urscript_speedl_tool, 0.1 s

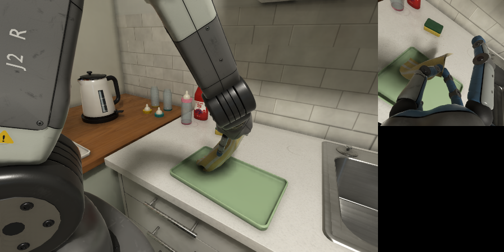R 133 220 454, 30 58 76, 80 28 -53, 0, tips 0 -4 123, 75 0 122, 0 7 125, -83 0 119. Camera 384, 1 43 90, 100 -2 0

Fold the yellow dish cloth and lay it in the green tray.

speedl(in_tool([-0.023, 0.115, 0.028, -0.51, -0.16, 0.98]), a=5)
rq_move(255)
set_thumb([0.000, 0.000, 0.000])
set_index([0.000, 0.000, 0.000])
set_middle([0.000, 0.000, 0.000])
set_ring([0.000, 0.000, 0.000])
